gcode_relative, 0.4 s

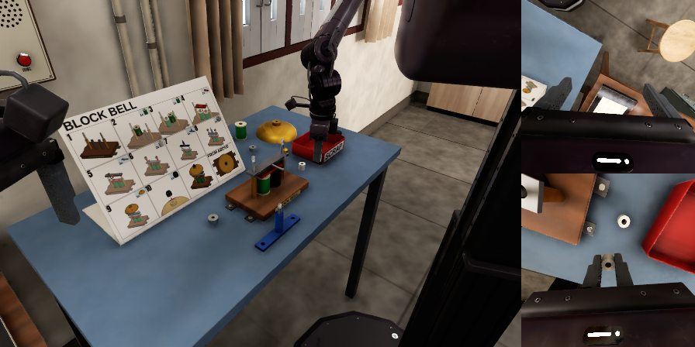R 267 -264 896, -1 0 -100, 4 -100 0, 19. L 450 440 1158, 0 0 -100, 0 100 0, 110. Base. Camera 180 572 1382, 25 -79 -56, -96 -29 0

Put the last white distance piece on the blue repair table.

T1 G91 G1 X-6.5 Y-3.5 Z-47.7 A-0.1 B0.0 C5.7 S9.8
T2 G91 G1 X0.3 Y-0.1 Z-0.1
